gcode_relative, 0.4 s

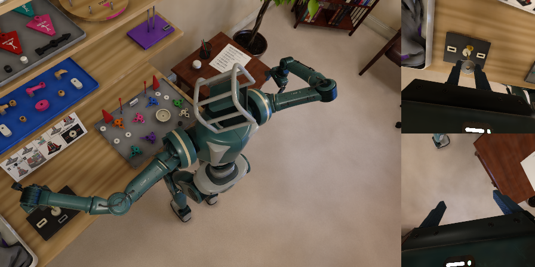R 169 -518 226, 0 0 -100, 99 -17 0, 110. L 178 784 245, 20 5 -98, 25 -97 0, 30. Base. Camera -341 561 1553, 31 -36 -88, -55 -82 15

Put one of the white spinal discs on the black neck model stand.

T2 G91 G1 X9.3 Y2.5 Z-0.8 A0.0 B0.0 C0.0 S0.0
